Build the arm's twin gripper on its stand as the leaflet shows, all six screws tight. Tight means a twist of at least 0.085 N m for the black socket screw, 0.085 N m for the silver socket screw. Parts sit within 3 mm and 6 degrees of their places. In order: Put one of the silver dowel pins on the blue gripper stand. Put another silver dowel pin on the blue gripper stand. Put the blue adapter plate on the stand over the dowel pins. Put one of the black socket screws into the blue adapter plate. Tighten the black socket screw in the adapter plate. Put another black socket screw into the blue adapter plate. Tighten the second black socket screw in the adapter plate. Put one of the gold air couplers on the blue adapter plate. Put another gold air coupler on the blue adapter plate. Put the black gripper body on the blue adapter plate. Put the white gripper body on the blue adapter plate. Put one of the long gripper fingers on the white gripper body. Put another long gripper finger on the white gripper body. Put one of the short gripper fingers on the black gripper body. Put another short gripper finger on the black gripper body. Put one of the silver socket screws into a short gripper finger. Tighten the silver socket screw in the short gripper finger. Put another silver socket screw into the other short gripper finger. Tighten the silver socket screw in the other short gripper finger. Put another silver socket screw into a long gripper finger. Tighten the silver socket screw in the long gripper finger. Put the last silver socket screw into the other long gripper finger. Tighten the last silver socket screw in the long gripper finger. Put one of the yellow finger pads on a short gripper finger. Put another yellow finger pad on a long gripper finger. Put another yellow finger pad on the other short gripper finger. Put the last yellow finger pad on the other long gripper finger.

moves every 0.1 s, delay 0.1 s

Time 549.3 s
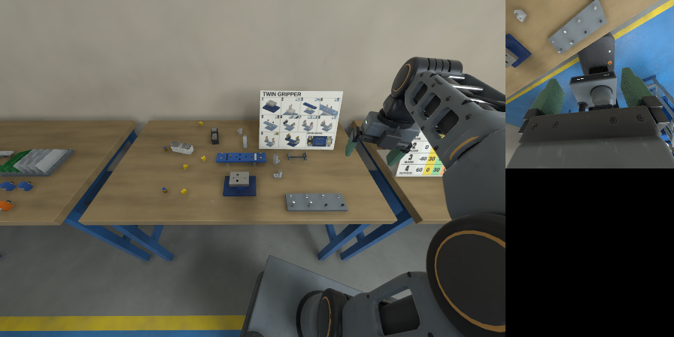C549 R581584334500600500594500466094e554538253 E520549

hold
R500498500
R500492500e500492500
R500484500e500483500
R500476500e500477500
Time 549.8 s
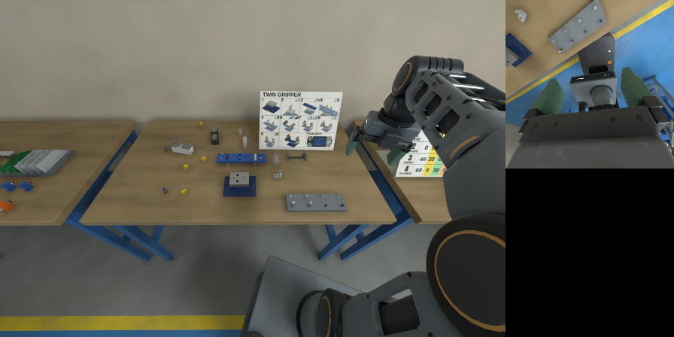C549 R581583334500600500594500466094e554539253 E520549

R500473500e500478500
R500475500e500479500
R500479500e500479500
R500479500e500479500
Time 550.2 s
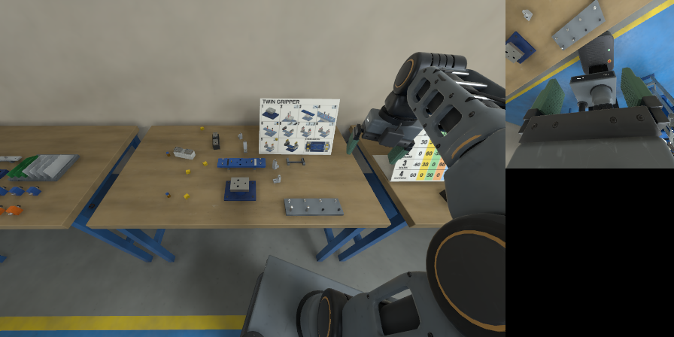C549 R581582334500600500594500466094e554539253 E520549

R500479500e500479500
R500478500e500479500
R500479500e500479500
R500482500e500479500
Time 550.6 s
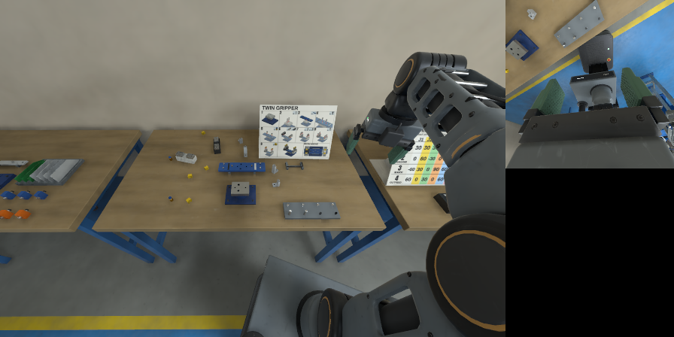C549 R581582334500600500594500466094e554539253 E520549

R500488500e500480500
hold
hold
hold
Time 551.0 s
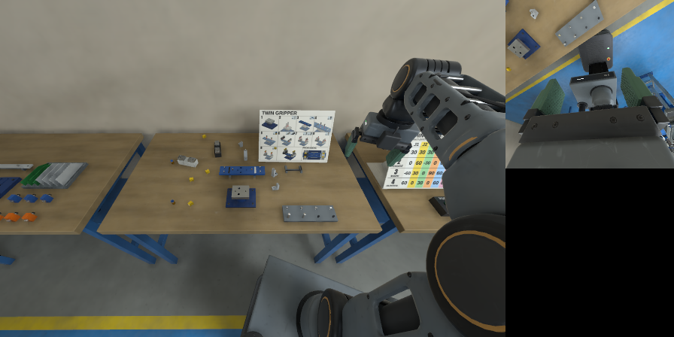C549 R581584334500600499594500466094e554538253 E520549

hold
hold
R507513493500501500460
R513528485500503500460
R518539478500505500460
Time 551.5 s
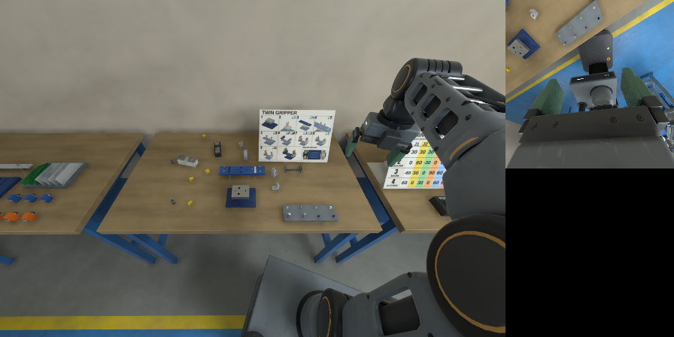C549 R582586333500600500594500465094e554538253 E520549

R520542476500506500500
R521545475500507500500
R521545476500508499460
R522545475500508499460
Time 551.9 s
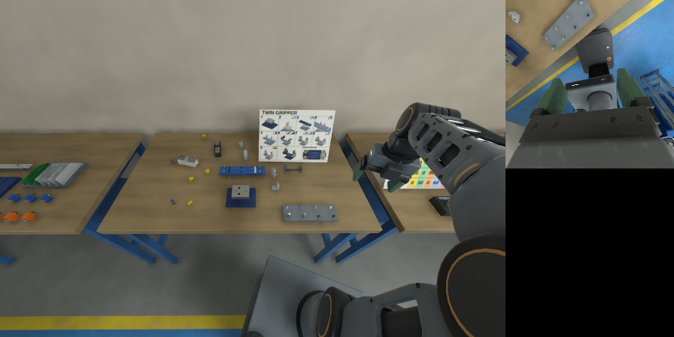C549 R590603323499600500591500457077e553537249 E520549

R521544475500508500460
R521545475500509500465
R522546475500510499500
R521545476500509499500
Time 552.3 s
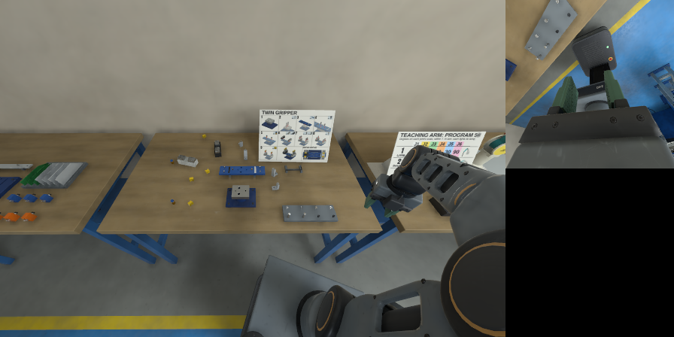C549 R599623313499600500584501446041e554538249 E520549

R521545476500509500500
R522544476500508500500
R522545475500508499500
R521545475500507499500
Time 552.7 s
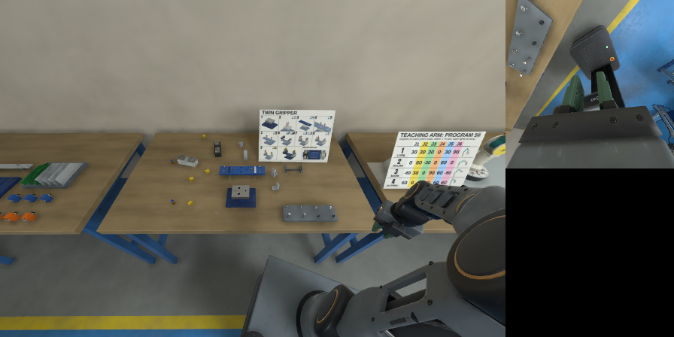C549 R607642302499600500577501436024e561539255 E520549

R521544476500506499500
R518537480500504500500
R513527485499503500500
R507514492
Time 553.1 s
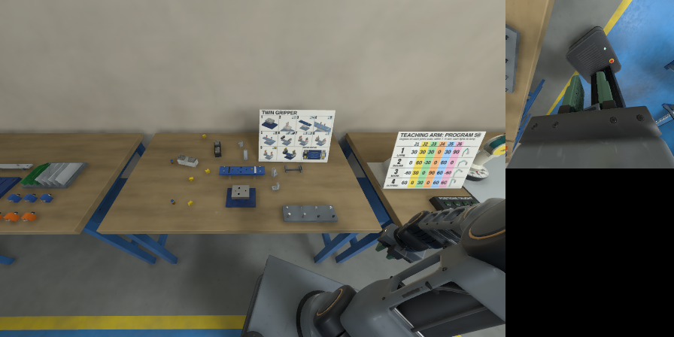C549 R616660292499600501571501430024e574543262 E520549

hold
hold
hold
B500500503
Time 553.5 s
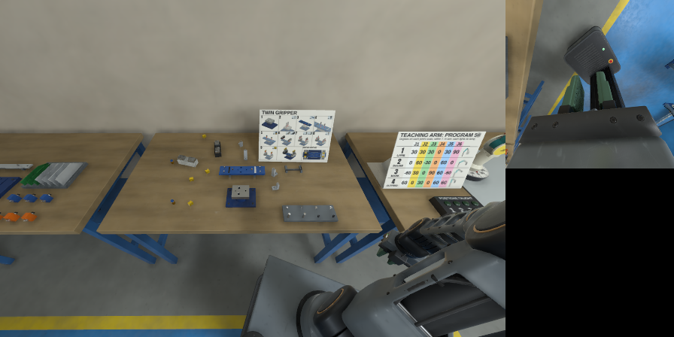C549 R617664290500600500570500429024e577544263 E520549

B499500510
B497500522
R500500500 B495500535
B494500546
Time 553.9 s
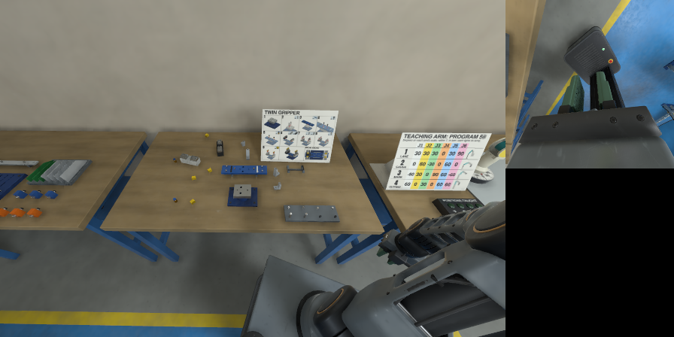C549 R617664290500600500570500429024e577544263 E520549

R500500501 B493500556
B492500564
R499500500 B491499570
B490499576
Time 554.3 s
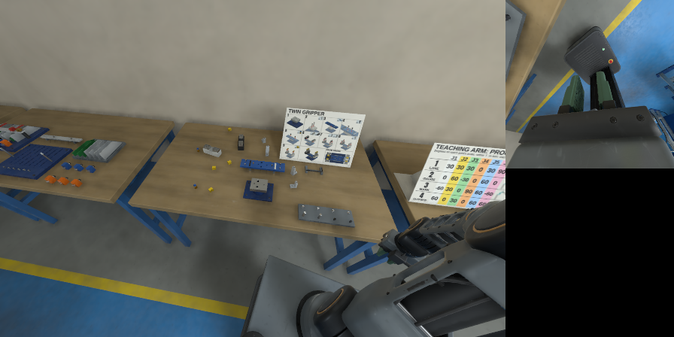C549 R617664291500600500570500429024e577544263 E520549

B489499579
B489499581
B489499582
B490499579
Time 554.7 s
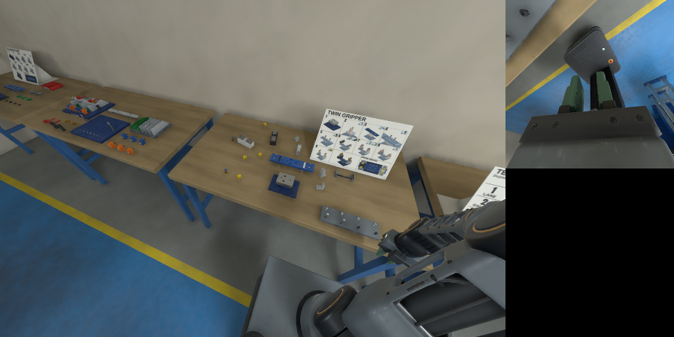C549 R617664290500600500570500429024e577544263 E520549

B490499576
B491499571
B492499563
B493499555
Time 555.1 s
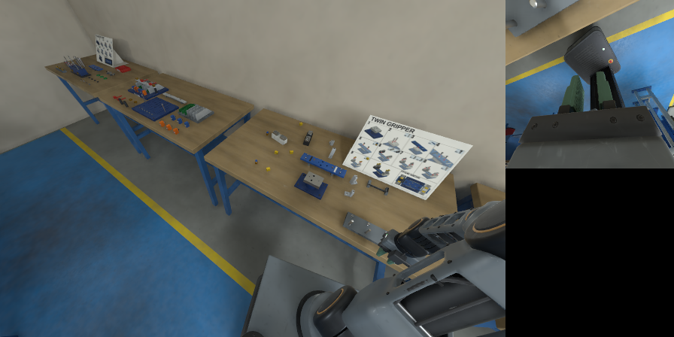C549 R617664291500600500570500429024e577544263 E520549

B494500544
B495500534
R501500500 B497500522
R501500500 B499500511
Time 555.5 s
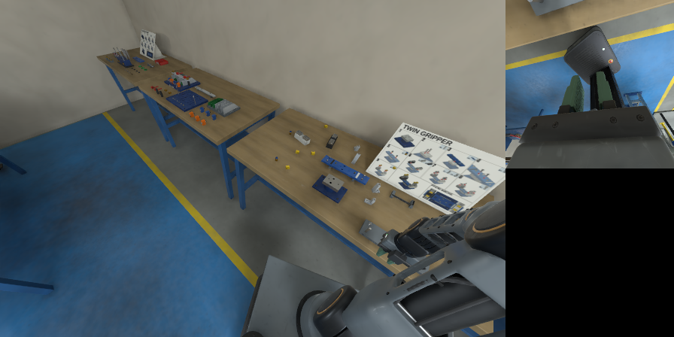C549 R617664291500600500570500429024e577544263 E520549

B507500503
B522500499
B538500499
R501501503500500500500 B547500500
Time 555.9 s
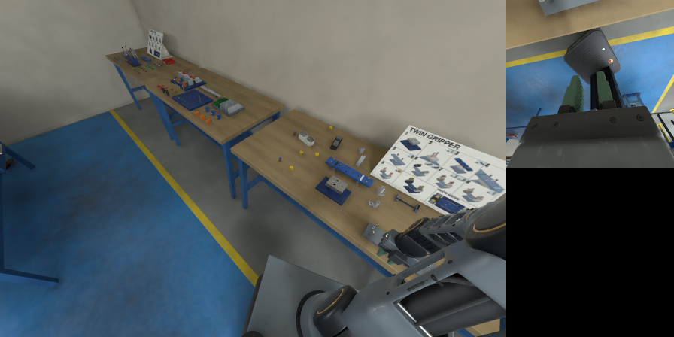C549 R618663291500600500570500429024e578544264 E521549

B549500501
R500500499 B543500501
B530500501
B514500500
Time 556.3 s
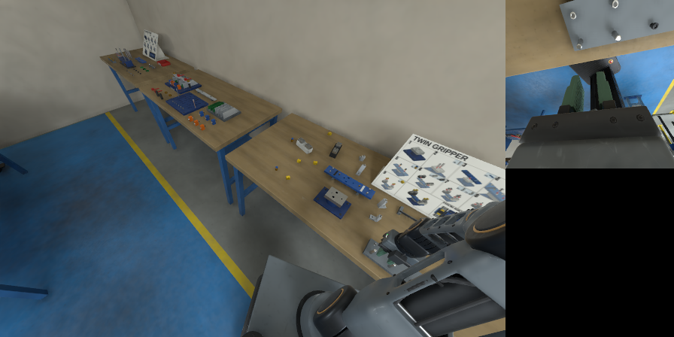C549 R617664290500600500570500429024e577544263 E520549

hold
hold
hold
hold
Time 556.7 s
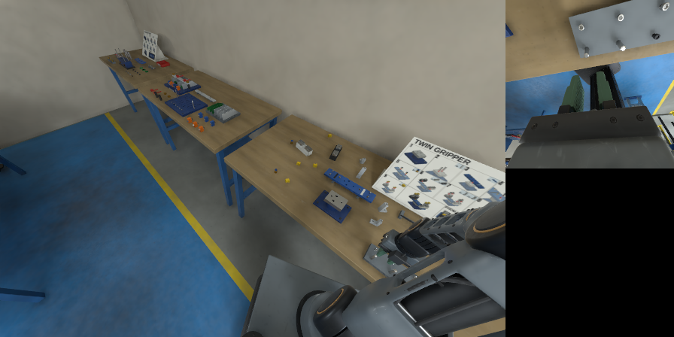C549 R618664290500600500570500429024e577544263 E520549

hold
E497500
E478498
E448495
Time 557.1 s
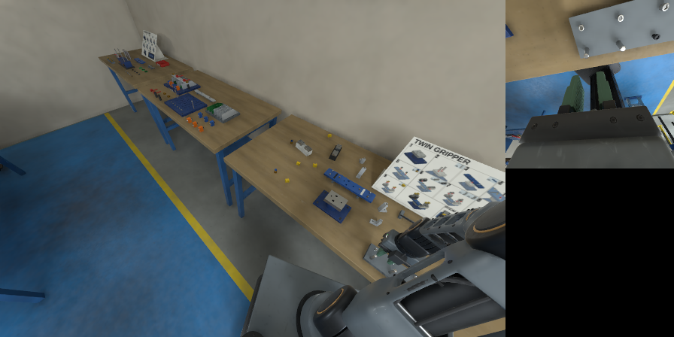C549 R617664291500600500570500429024e577544263 E520549

E416491
E398490
E402490
E428493
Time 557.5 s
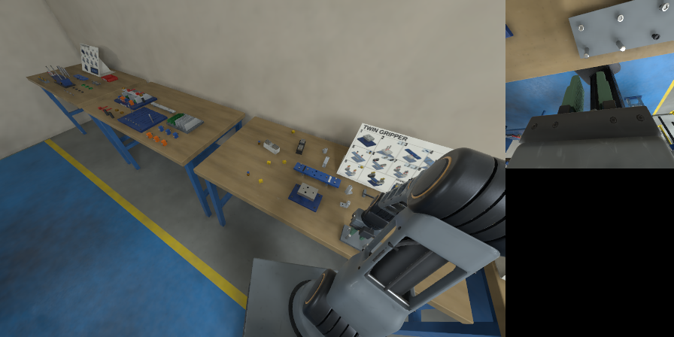C547 R597664320500600500587500451024e566544282 E504547

hold
hold
hold
hold
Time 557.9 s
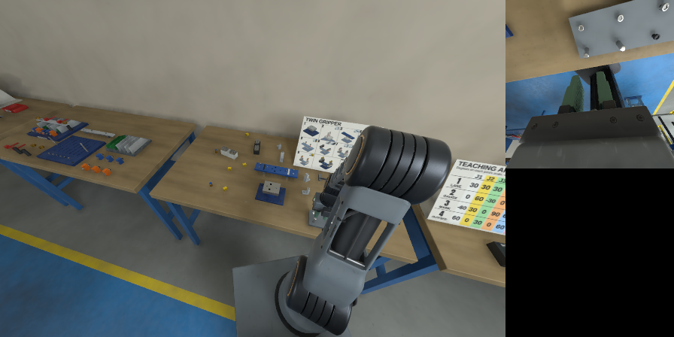C546 R572665340500600500596500473024e551545296 E490546

hold
hold
R500503501
R500516506
R500530510500499500500
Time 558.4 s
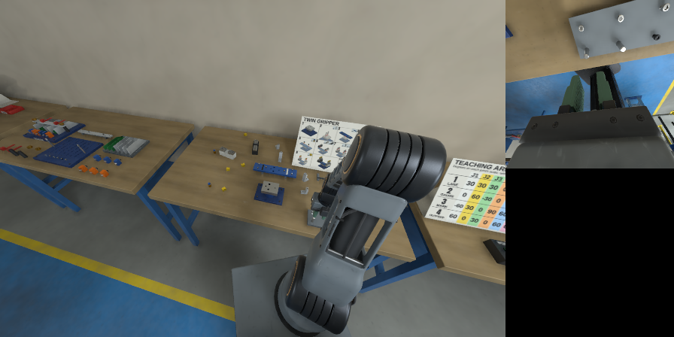C546 R572666341500600500597500474024e551545297 E490546

R501535511
R501530508500499499500
R501524503
R500520501500500500500
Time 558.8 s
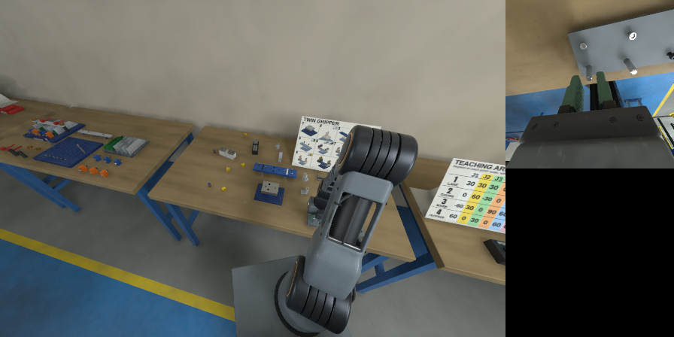C546 R572679344500600499597499475024e556552309 E490546

R500512500
R500504500
hold
R500500500
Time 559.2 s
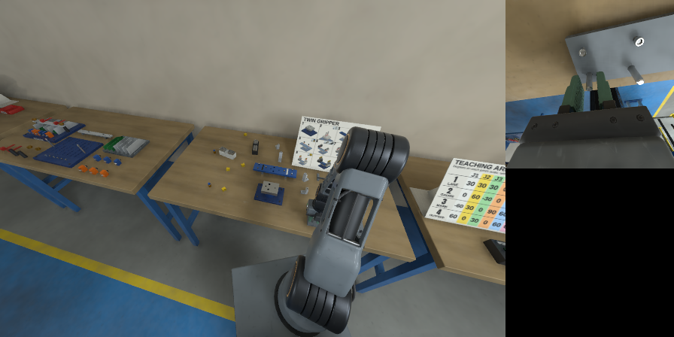C546 R572683345500600499597500475024e558556313 E490546

hold
hold
R499499500
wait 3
R500500500500500500476
hold
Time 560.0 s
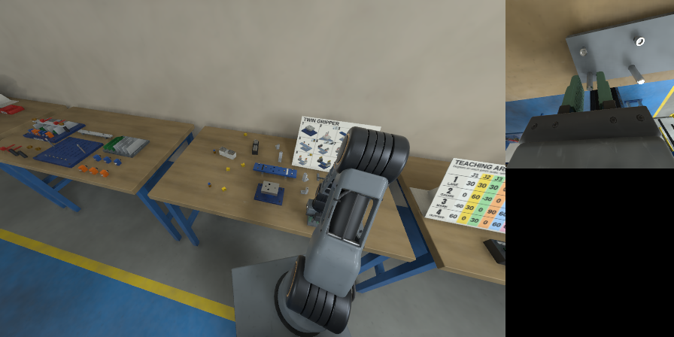C546 R572683345500600499597500475024e558556313 E490546

hold
hold
hold
hold
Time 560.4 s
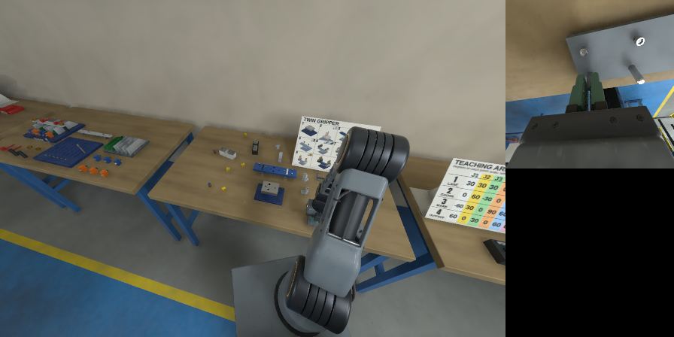C546 R572683345500600499597500475009e558556313 E490546

R500493500
R500482500
R495473504
R487470511
